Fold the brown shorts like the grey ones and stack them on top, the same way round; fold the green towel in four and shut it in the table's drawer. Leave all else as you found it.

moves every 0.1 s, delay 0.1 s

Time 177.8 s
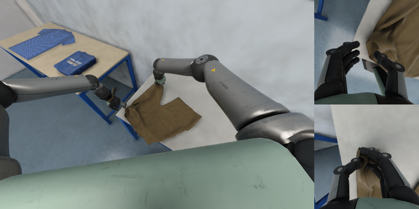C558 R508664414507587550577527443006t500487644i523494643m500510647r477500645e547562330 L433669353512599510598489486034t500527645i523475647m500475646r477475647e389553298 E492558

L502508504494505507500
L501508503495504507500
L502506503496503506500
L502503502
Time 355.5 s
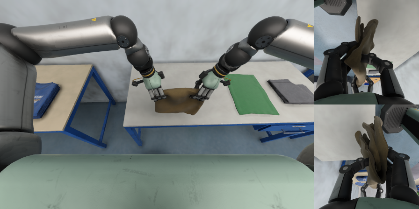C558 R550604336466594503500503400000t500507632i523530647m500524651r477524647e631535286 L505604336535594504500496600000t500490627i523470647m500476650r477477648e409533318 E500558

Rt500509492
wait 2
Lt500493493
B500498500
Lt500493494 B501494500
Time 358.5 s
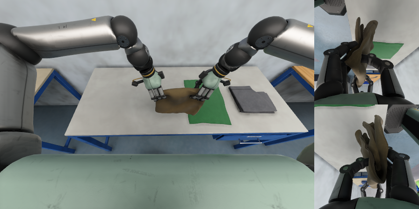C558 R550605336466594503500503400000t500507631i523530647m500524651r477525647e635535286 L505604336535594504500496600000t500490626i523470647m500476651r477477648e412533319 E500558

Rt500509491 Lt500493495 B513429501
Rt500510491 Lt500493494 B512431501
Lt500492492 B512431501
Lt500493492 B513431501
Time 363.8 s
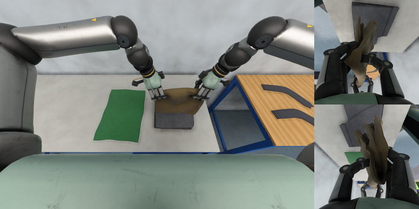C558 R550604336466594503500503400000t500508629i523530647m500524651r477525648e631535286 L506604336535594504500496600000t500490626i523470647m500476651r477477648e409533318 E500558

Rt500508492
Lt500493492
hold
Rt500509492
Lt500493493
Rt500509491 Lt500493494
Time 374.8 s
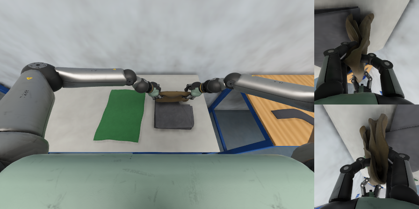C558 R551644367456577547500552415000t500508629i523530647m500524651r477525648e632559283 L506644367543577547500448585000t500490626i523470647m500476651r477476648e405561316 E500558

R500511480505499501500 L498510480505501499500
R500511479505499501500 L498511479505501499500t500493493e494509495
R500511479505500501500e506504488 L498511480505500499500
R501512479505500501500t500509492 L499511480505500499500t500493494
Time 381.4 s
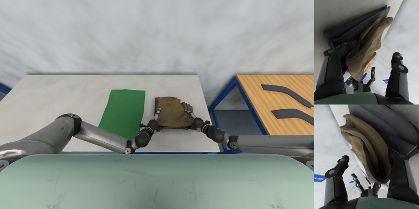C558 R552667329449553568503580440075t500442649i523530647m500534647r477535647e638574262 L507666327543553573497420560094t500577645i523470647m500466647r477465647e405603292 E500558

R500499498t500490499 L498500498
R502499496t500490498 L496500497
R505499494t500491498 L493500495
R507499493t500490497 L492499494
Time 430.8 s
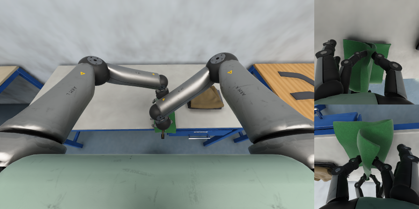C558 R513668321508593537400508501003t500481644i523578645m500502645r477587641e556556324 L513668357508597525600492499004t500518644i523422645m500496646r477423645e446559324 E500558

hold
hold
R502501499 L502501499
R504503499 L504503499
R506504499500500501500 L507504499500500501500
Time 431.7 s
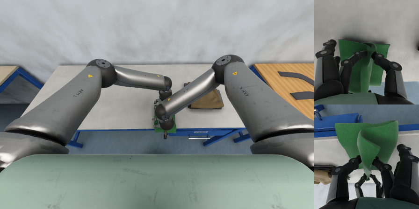C558 R517672321505593536400505501003t500481644i523578645m500502645r477587641e564559323 L517671358505597525600495499004t500518644i523422645m500496646r477423645e453561323 E500558

R507508499499500503500e526511496 L507508499500501503500
R507507499499500503500e525510495 L506508499500500504500
R506507499500500503500e524510495 L505507499500500503500
R504506499500500503500e521510494 L504505499500500502500
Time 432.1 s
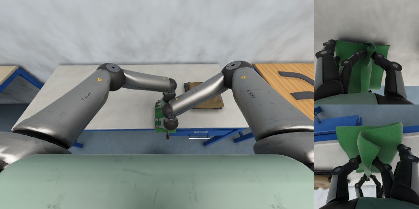C558 R519675321500594535400500501002t500482644i523578645m500502645r477587641e574563321 L520675358500597524600500498004t500518644i523422645m500496646r477423645e460564321 E500558

R503505498e518510495 L503505498500500502500
R501502499500500501500e511505497
Re504501499
hold
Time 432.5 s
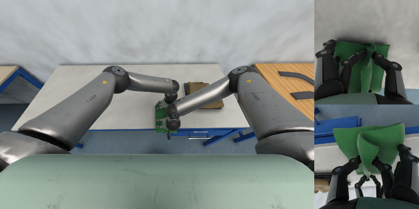C558 R520677321498594535400498501002t500482644i523578645m500502645r477587641e579566320 L521677357498597524600502498004t500518643i523422645m500496646r477423645e463565320 E500558

hold
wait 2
R499500498
hold
hold
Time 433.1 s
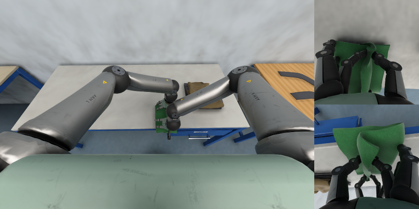C558 R520677321498594535400498501002t500482644i523578645m500502645r477587641e579566320 L521677357498597524600502499004t500518643i523422645m500496646r477423645e463565320 E500558

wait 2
R499499499t500525488i500502499m500467475r500503498 Lt500476489i500498499m500535474r500497499
Rt500510495i500511494m500490491r500508494 Lt500491496i500488494m500512490r500489494
R499499499499500500500t500491500i500514492m500519500r500513490 L500500499t500510501i500482489m500483500r500484491
R500499499t500484501i500518489m500530501r500512490 L500500499500500501500t500516501m500472500r500482489
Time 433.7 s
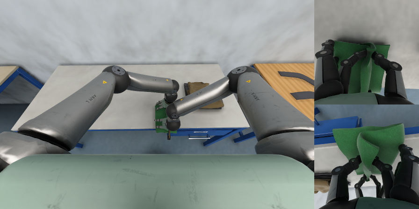C558 R520677321498594534400498501006t500482643i523586641m500506645r477591638e579566320 L521677357498597524600502499008t500518643i523411640m500492646r477414641e463565320 E500558

Rt500481502i500516489m500531501r500511491 L500499499t500519502i500491493m500471501r500484489
R501499499t500487501m500520501 L500499499t500514501i500493495m500480500
R501499499t500495500i500506495m500507500 L501499499t500506501m500493500r500494495
R501499499t500499500i500502498 L502499499t500501500
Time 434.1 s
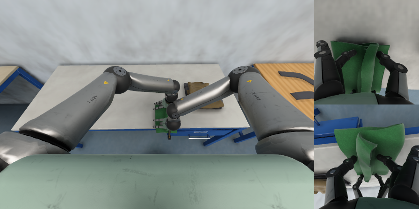C558 R520677321498594534400498501050t500466645i523601631m500534646r477599632e579566320 L521677358498597524600503499051t500535645i523405635m500466646r477399631e464565320 E500558

R503499499m500499500r500504497 L503499498501499500500i500495495m500502500
R506499499 L505499498i500495496
R509499499r500502498 L508499499501500499500
R510500499 L510499499
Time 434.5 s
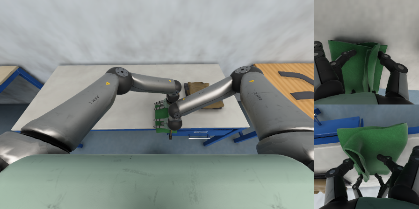C558 R523676321498594534400498501050t500466645i523602629m500533646r477602629e583565319 L524677358498597525600502499050t500535645i523398630m500467646r477397629e467566319 E500558

R511500499 L512499498
R512499498500499499500e516501495 L513499498501500500500
R514499499e519505492 L513499499501500499500e508510493
R514499499500500498500e516504493 L513499499501500498500
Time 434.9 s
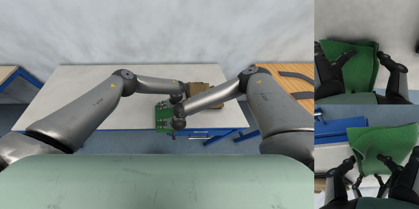C558 R529677321499594534400498501050t500466645i523602629m500533646r477603629e589565317 L530677357499597526600502499050t500535645i523397629m500467646r477397629e471568317 E500558

R514499499e512499495 L513500499501500498500
R514499499500500498500e512497496 L514499499
R515499499e516502491 L514499499501500498500
R515499498500500498500e520507489 L515499499502500498500
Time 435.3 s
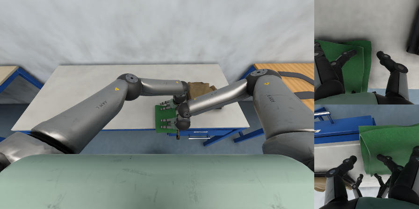C558 R536677321501594534400501501050t500466645i523602629m500533646r477603629e596566314 L536677357501596527600499499050t500535645i523397629m500467646r477397629e476570314 E500558

R515499499501500498500 L515498498502500498500
R514499499501500498500 L514498498501500498500
R512498499501500498500 L511498499501500498500e508507494
R510497499501500498500 L509497499501500498500e504507495
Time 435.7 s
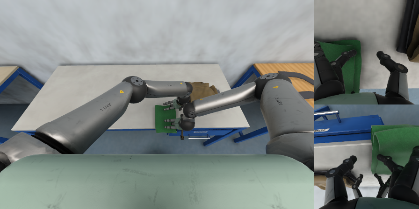C558 R542676321504594535400504501050t500466645i523602629m500533646r477603629e601566311 L543676357504596529600497499050t500535645i523397629m500467646r477397629e479571312 E500558

R506496499501500498500 L506496499501500498500
R503495499501500498500 L504494499501500498500
R502492499501500498500 L502491499500500498500
R501489499501500498500 L501489499500500498500
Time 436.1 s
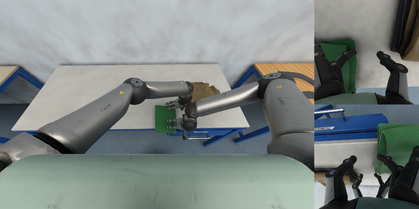C558 R545674321506593536400506501050t500466645i523602629m500533646r477603629e602565311 L545674357506595529600494499050t500535645i523397629m500467646r477397629e479571312 E500558

R500488499 L500488499500500498500
R500487499500500498500 L500486499500500498500
R500486499 L500486499
R499486499501501498500 L499487499500500499500
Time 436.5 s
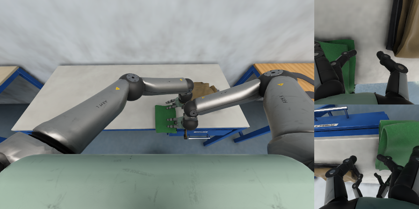C558 R545669320508593536400509500050t500466645i523602629m500533646r477603629e601562312 L546669357508595529600491499050t500535645i523397629m500467646r477397629e476568315 E500558

R499487499 L499487499
R499489500 L499488499500500499500
R500493499500500499500 L499493498500500499500
hold
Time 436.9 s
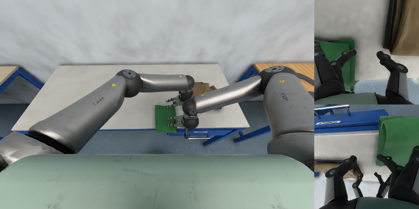C558 R546665321510592537400510501050t500466645i523602629m500533646r477603629e600561313 L546665357510595529600490499050t500535645i523397629m500467646r477397629e475566316 E500558

hold
hold
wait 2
L498499499
hold
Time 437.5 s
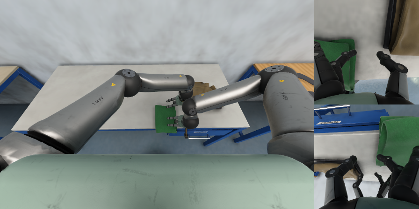C558 R546665321510592537401510501050t500466645i523602629m500533646r477603629e599560313 L546665357510595529599490499050t500535645i523397629m500467646r477397629e474566316 E500558

hold
hold
B498498500
B494492500
B487484500
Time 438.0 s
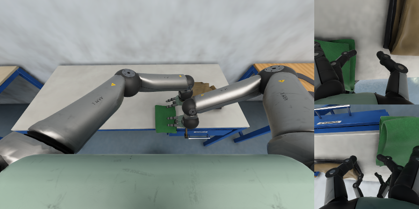C558 R546665320510592537401510501050t500466645i523602629m500533646r477603629e600560312 L546665357510595529599490499050t500535645i523397629m500467646r477397629e475566315 E500558

L501498497 B480476499
B473469499
B468462499
B464458499
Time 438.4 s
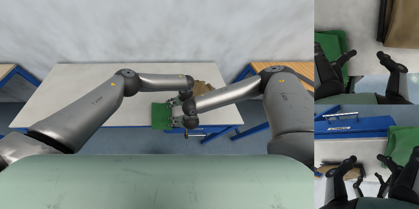C558 R546665320510592537401510501050t500466645i523602629m500533646r477603629e602560310 L546665356510595529599490499050t500535645i523397629m500467646r477397629e477565314 E500558

B460454499
B459452499
B458450499
B458450499
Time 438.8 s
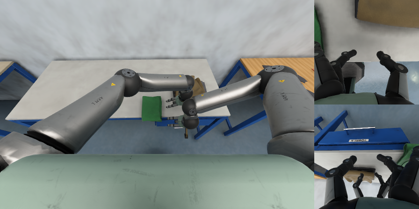C558 R546665320510592537401510501050t500466645i523602629m500533646r477603629e602560311 L546665357510595529599490499050t500535645i523397629m500467646r477397629e477566314 E500558

B458451499
B462455499
B465459499
B470465499
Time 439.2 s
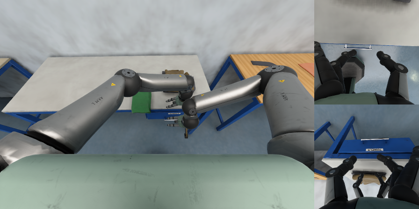C558 R545665321510592537401510501050t500466645i523602629m500533646r477603629e600560312 L545665357510595529600490499050t500535645i523397629m500467646r477397629e475566315 E500558

B476472499
B482479500
B489487500
hold
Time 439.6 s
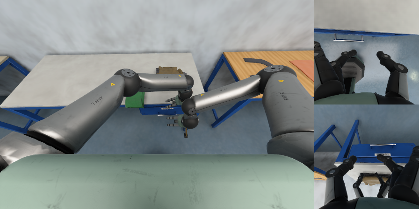C558 R545665321510592537401510501050t500466645i523602629m500533646r477603629e598560314 L545665358510595529600490499050t500535645i523397629m500467646r477397629e473566317 E500558

hold
hold
hold
hold
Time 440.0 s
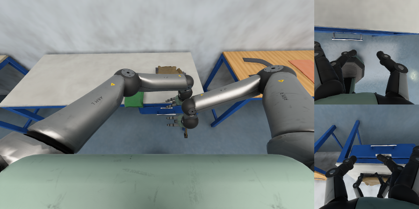C558 R545665321510592537401510501050t500466645i523602629m500533646r477603629e599560313 L545665357510595529599490499050t500535645i523397629m500467646r477397629e474566316 E500558

hold
hold
hold
hold
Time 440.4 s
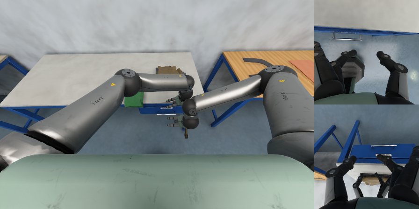C558 R546665321510592537401510501050t500466645i523602629m500533646r477603629e599560314 L546665357510595529600490499050t500535645i523397629m500467646r477397629e474566317 E500558

hold
hold
Rt500494502i500496503m500505502r500496503
Rt500480504i500487510m500515503r500487510
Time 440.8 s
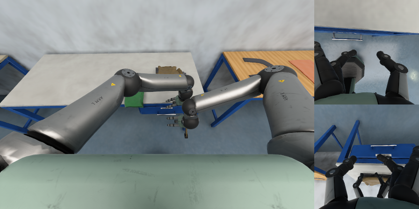C558 R546665321510592537401510501050t500466645i523602629m500533646r477602629e599560313 L546665357510595529599490499050t500535645i523397629m500467646r477397629e474566316 E500558

Rt500467502i500478514m500530502r500478514
Rt500468500i500476514m500531500r500476514
Rt500474496m500523498r500482509
Rm500515497
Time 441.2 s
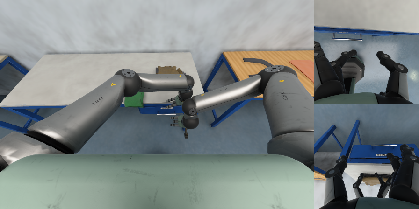C558 R546665321510592537401510501116t500433648i523578645m500566649r477578645e599560313 L546665357510595529599490499050t500535645i523397629m500467646r477397629e474566316 E500558

hold
Rt500495499
Rt500497499 Lt500510500i500504503m500510500r500503502
Lt500520500i500512509m500509501r500510508
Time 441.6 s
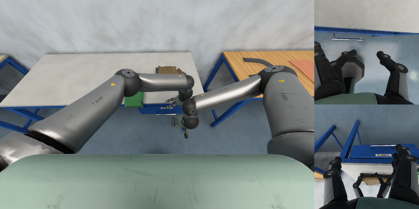C558 R546665321510592537401510501126t500424645i523575646m500574647r477574646e599560313 L546665357510595529599490499049t500536645i523398630m500469646r477398630e474566316 E500558

Lt500509502i500516511m500509501r500516512
Lt500505502i500516511m500510500r500516511
Lt500503502i500517509m500510499r500517510
Lt500505502i500517508r500517509
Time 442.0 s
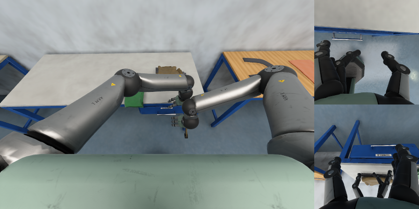C558 R546665321510592537401510501126t500424645i523575646m500574647r477574646e599560313 L546665357510595529599490499048t500547647i523416642m500481647r477415642e474566316 E500558

Lt500506502i500518507m500504500r500518508
Lt500507501i500518506r500518507
Lt500508500i500518505r500518506
Lt500508500i500519504r500519504
